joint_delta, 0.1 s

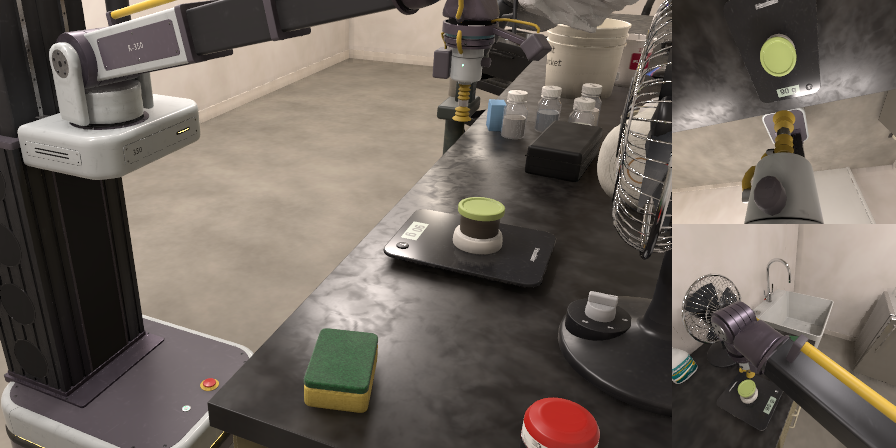R joints 12 105 174 190 0 -105 -12, 849 -171 199, 0 0 -100, 0 -100 0, 40. Torso joints 580. Camera 1052 -1007 446, -38 82 -43, 91 42 1

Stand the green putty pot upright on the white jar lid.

done
